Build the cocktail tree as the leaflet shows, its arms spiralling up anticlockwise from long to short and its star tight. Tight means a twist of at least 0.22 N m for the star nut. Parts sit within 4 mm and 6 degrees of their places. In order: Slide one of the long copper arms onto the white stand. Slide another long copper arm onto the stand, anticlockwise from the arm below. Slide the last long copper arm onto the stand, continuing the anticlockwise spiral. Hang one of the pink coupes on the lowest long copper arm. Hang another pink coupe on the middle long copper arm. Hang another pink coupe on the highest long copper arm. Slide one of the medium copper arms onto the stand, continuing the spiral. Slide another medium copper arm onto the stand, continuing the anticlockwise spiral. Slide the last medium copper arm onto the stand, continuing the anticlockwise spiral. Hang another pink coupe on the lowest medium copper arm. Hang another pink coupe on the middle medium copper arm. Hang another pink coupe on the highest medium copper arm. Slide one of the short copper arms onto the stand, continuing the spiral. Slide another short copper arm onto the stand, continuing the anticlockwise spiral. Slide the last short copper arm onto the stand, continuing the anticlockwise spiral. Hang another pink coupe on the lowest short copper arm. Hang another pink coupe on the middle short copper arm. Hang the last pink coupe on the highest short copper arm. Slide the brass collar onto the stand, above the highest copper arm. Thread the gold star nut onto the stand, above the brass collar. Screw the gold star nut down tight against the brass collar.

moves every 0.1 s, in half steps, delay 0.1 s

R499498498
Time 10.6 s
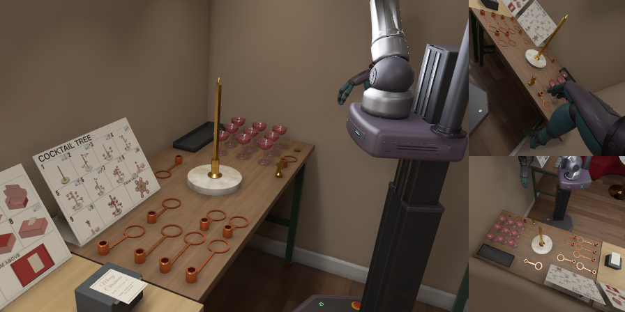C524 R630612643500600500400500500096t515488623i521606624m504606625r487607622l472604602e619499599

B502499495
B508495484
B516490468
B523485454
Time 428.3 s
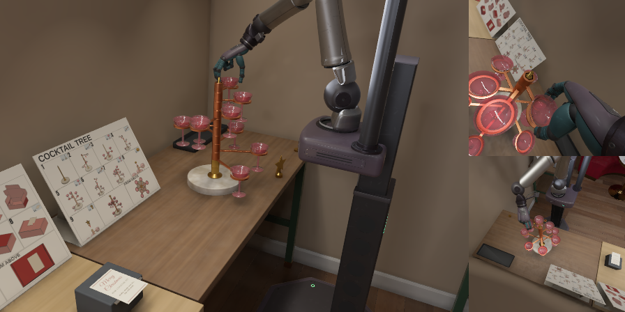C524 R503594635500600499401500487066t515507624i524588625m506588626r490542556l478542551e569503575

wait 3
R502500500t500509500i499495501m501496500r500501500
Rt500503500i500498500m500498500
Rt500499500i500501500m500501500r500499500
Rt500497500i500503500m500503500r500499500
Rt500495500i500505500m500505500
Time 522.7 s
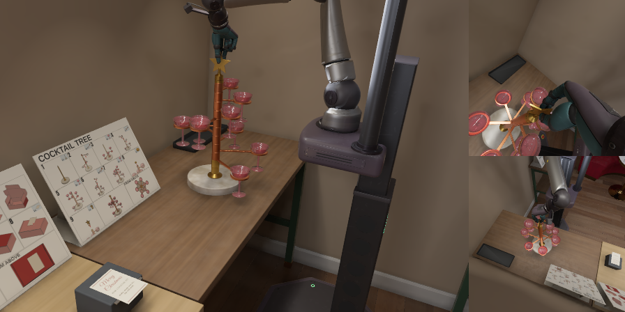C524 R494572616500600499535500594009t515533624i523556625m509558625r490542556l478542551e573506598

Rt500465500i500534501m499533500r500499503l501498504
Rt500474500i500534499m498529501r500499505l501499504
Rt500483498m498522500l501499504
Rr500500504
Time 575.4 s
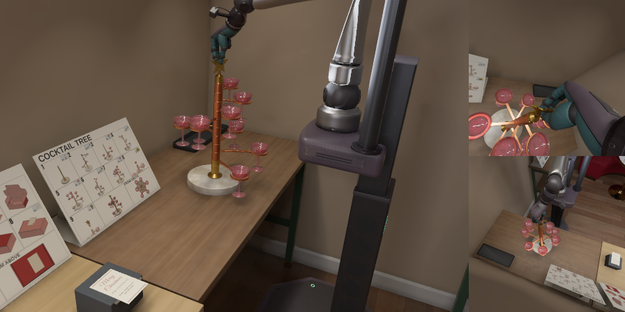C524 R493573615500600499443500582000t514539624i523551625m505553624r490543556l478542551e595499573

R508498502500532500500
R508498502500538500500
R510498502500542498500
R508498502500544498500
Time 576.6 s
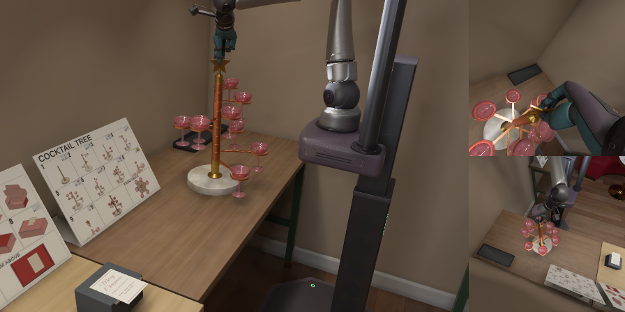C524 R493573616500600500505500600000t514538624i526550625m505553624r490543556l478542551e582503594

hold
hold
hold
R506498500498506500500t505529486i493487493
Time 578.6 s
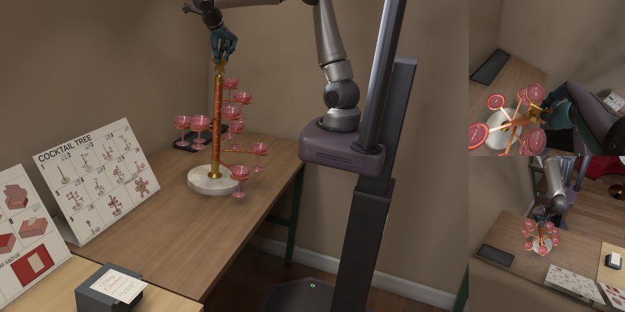C524 R493573616499600500560501580000t515538624i523551625m505552623r490543556l478542551e567509600

Rt501515494i498493497m500492495
Rt500501500i500499500m500499500
Rt500498500i500502500m500502500
Rt500496500i500505500m500504500
Rt499491499i501513499m500512500r500499502l500499501
R502498500t499477499i501529500m500522501r500497503l501497503
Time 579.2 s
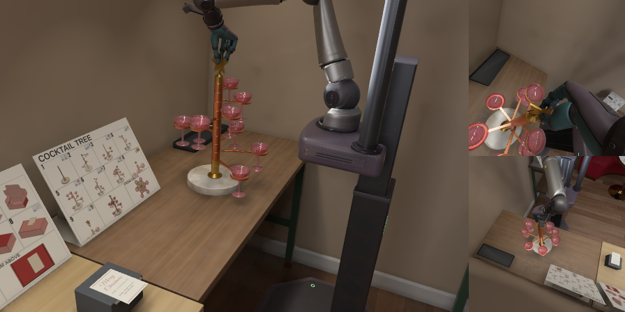C524 R494572615500600499560501580003t516535625i523553625m506554623r490543556l478542551e567509600

Rt500470500i500530501m500533502r500499505l500499504
Rt500466500i499536500m500536502r500499503l500499503
Rt501475500i499525500m500530501r500501505l500501504
Rt500486499m500519499r500499505l501499504
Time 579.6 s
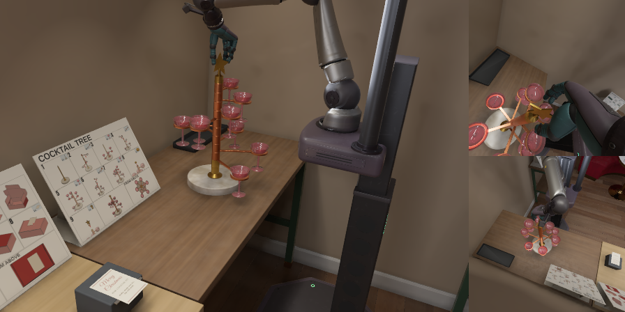C524 R494572615500600499560501580067t515505625i524587626m506588626r490541560l478540555e567509600

Rt500492498i500507498r500499505l501499504
Ri500504499
hold
hold
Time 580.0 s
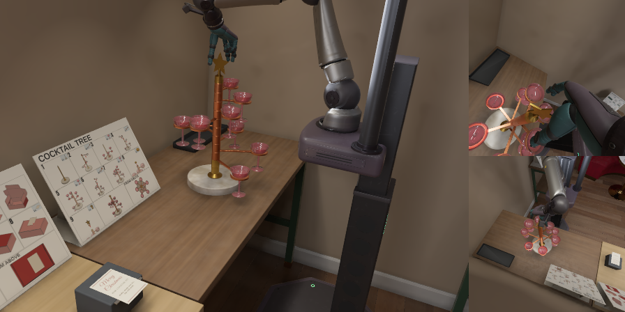C524 R494572615500600499560501580096t515489623i524604625m506606625r490540566l479539559e567509600

hold
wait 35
R504500501500498500500
R502500500500496500500
R502500500500490500500
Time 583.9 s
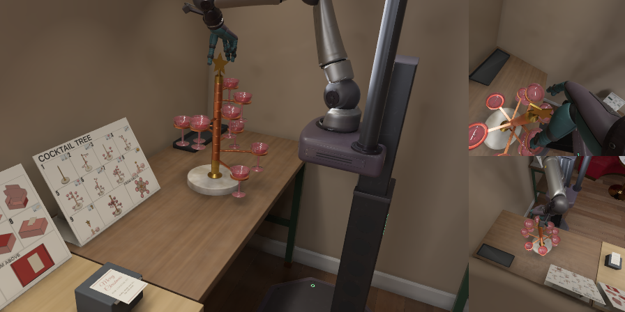C524 R494572615500600499559501580096t515488623i524606624m506607625r490540566l479539559e567509600

R502498499500484500500
R502498499500478500500
R504498499500470500500
R502500500500464500500
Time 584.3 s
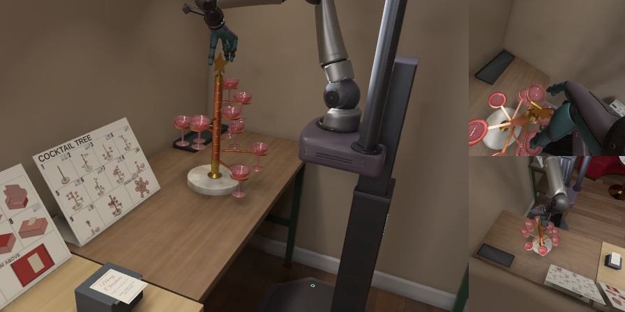C524 R494572615500600499551500586096t515488623i524606624m506607625r490540566l479539559e568508599

R504500501500458500500
R502498500500454502500
R502498500500452502500e543484484
R502498500500452502500
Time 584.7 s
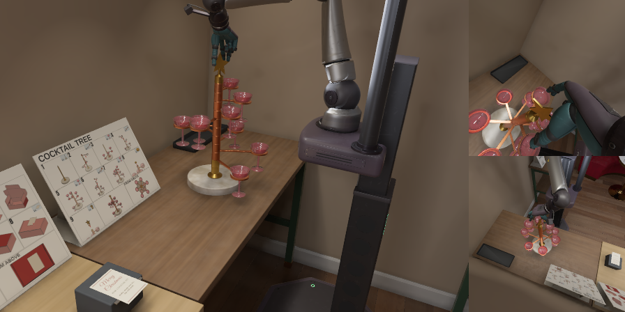C524 R494573615500600499529501596096t515488623i524606624m506607625r490540566l479539559e574505596

R502500500500452500500
R502500500500452500500
R502498500500452500500
R502498500501452502500
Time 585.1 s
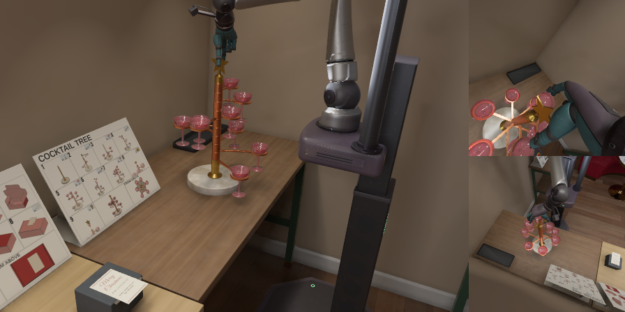C524 R493573615501600499500501600096t515488623i524606624m506607625r490540566l479539559e582503593

R502498499501452502500
R502500499500452502500
R502498500500452502500
R502498500500452502500
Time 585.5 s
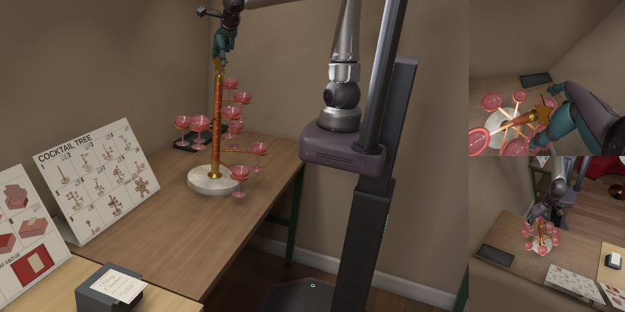C524 R493573615500600499469501595096t515488623i524606624m506607625r490540566l479539559e591500583

R502498500500452502500
R502498500500452500500
R500498500500452500500
R500498500500452500500
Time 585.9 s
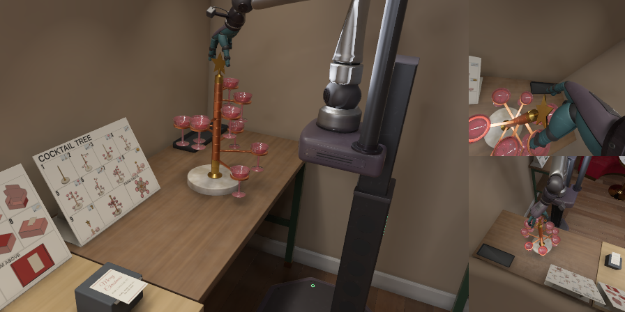C524 R493573615501600499443501582096t515488623i524606624m506607625r490540566l479539559e594499574

R502498500501452502500
R501498502501452502500
R501498502501452502500
R501498502500452502500
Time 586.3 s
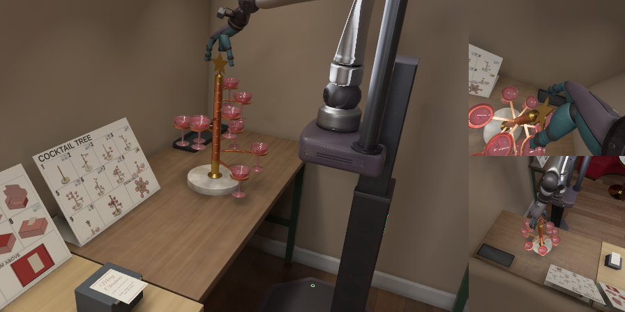C524 R493573615501600499425501566096t515488623i524606624m506607625r490540566l479539559e595499568

R502498500500452502500
R502498500500452502500
R502498500500452500500
R502498500500452500500
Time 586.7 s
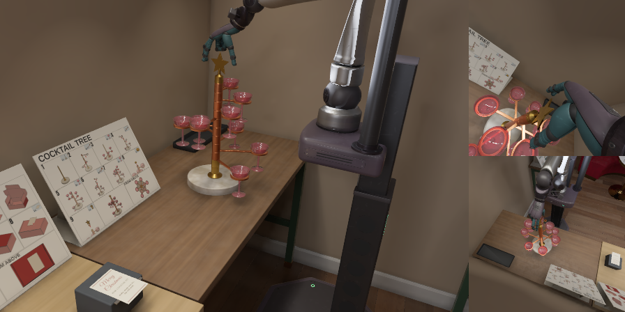C524 R493573615500600499409500542096t515488623i524606624m506607625r490540566l479539559e595499567

R502498499500450500500
R502500499500450500500
R502500499500452502500
R502500500500452502500
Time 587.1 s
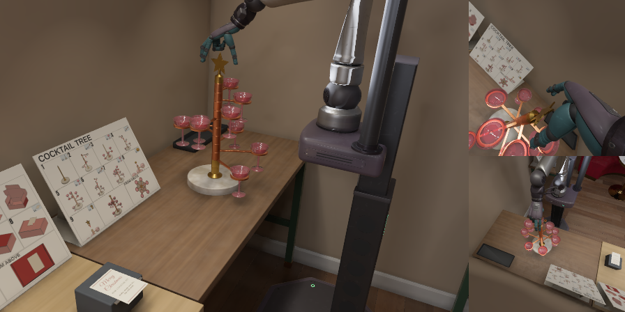C524 R493573615501600500401501515096t515488623i524606624m506607625r490540566l479539559e595499571

R502498500500452502500e499504551
R502500499500452500500
R504498501500452500500
R504500499500452500500t500506502i500499500m500498500
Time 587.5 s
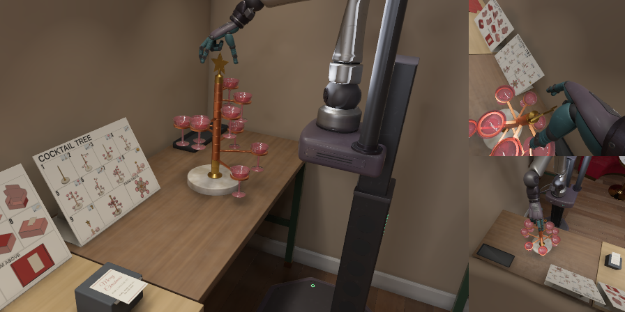C524 R493573615500600500401500487096t515488623i524606624m506607625r490540566l479539559e594499579

R504498499500452500500t500511503i500497501m500496501r500500498l500500499
R504500499500452500500t500509501i500493501m500489500r499500500l500500501
R504500501500452502500i500493501m500495500r500500501
R504500501500452502500t500509499i500487500m500489500r500500501l500500501
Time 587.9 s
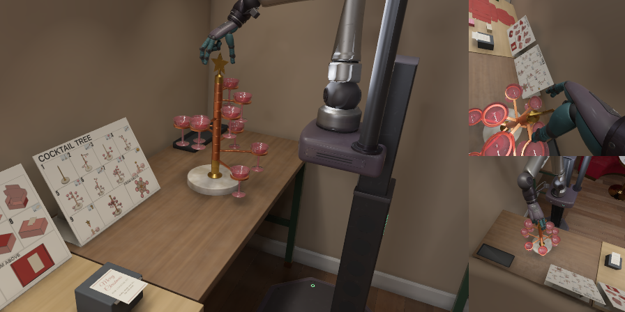C524 R493573614500600500409500459087t515498625i523600626m506599625r490540565l479539559e594501589

R504500499498452500500t500502500i500497500m500498500
R502498499498452500500t500510501i500496501m500492500r500500498l500500498
R502498499500452500500t500505500i500496500r500500499l500500499
R504498499500456500500t500510500i500490500m500488500r500500501
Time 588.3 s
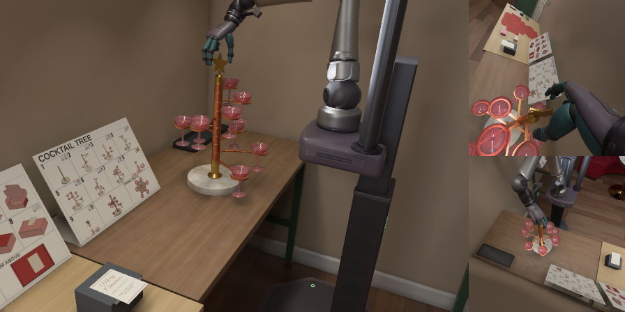C524 R493573614500600499426500432070t515506625i523592626m506591625r490540565l478539559e591506603

R502498499500462500500t500508499m501488500r500500501l500500501
R502498499500472500500t500509500i500491500m501488500
R502500499500480500500t500510500i500490500m500488500
R502498499500486500500t500510500i500490500m500495500
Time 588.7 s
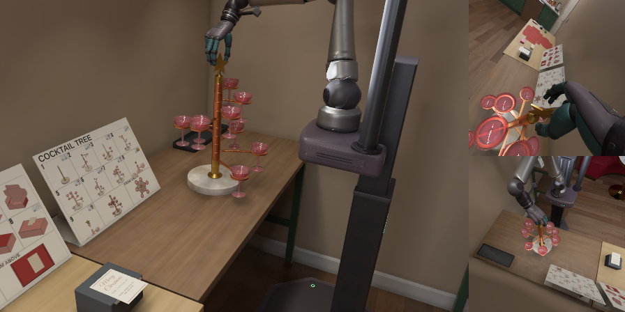C524 R493573614500600500440500420050t515515625i523582626m507578625r490540566l478539560e589508609

Rt500504500i500494500m500495500
R502498499t500503500i500494500m500496500
Rt500503499i500496499m500497499
Rt501511497i500492498m500494498r500500497l501501498
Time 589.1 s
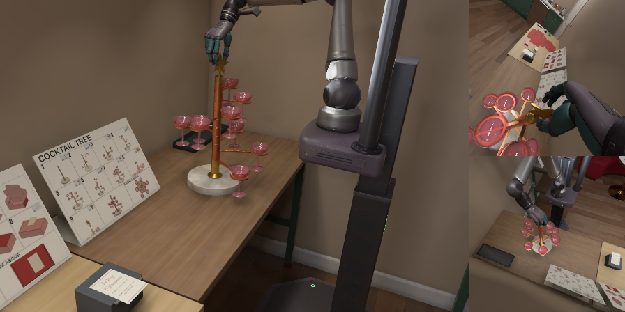C524 R493572614500600499443500418035t515522625i523572626m506571625r490540566l478539560e588509611

Rt500503499i500497499m500498499r500500499l501500500
Rt500501501i500497501m500497501r500500501
Rt499499502i500498501m500498501
Rt499501501i500497501m500497501r500500501
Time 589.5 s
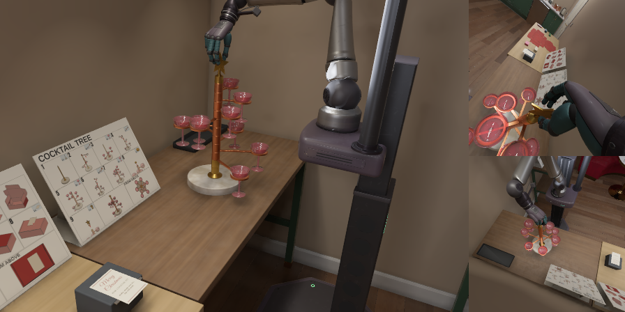C524 R493572614500600499443500418026t515527624i523567625m506568625r490540566l479539559e588509611

Rt500504500i500494500m500495500
Rt500505500i500494500m500495500
Rt500505500i500493500m500495500
Rt500504500i500494500m500495500
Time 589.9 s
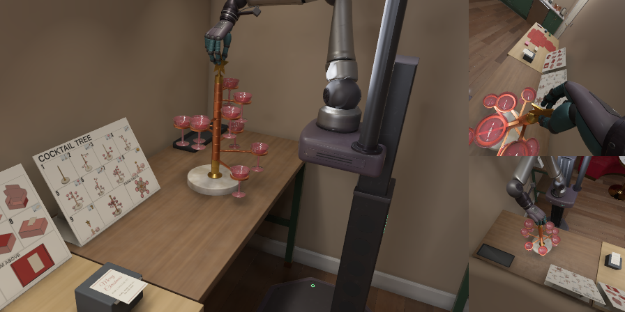C524 R493572614500600499443500418016t515531625i523561626m506562625r490540566l479539560e588509611

Rt500505500i500494500m500495500
Rt500505500i500493500m500495500
Rt500505500i500494499m500495500
Rt500505500m500495500
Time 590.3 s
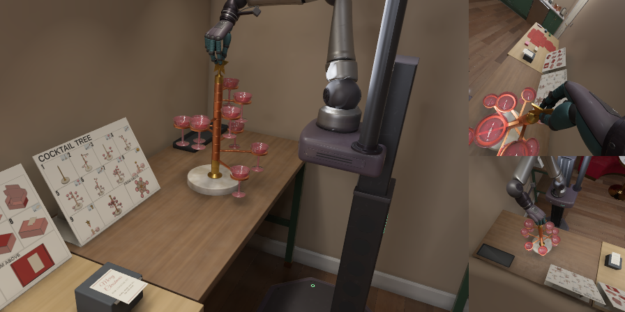C524 R493572614500600499443500418004t515536625i524554626m506556625r490540566l479539560e588509611

Rt500503499i500496499m500499500
Rt501514495i498491497m499495497r500500498l500500499
Rt503526488i496486494m499490493r500500497l500500497
Rt504532484i495483492m499487492r500500497
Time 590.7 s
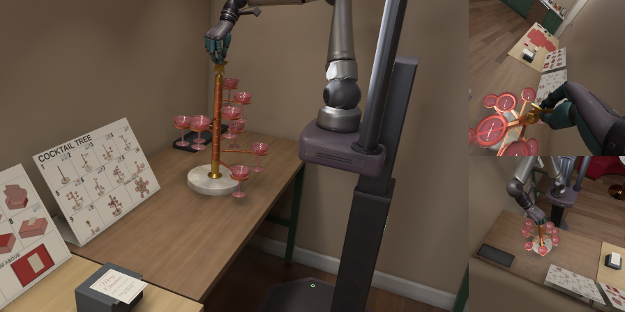C524 R493572614500600499443500418000t515538625i524552626m506553625r490540565l479539559e588509611

Ri495483492r500500497l501500497
R502498499500502500500i496482492r500500497l501501497
R502498499500506500500r500500497
R502498499500514500500r500500497l500500498
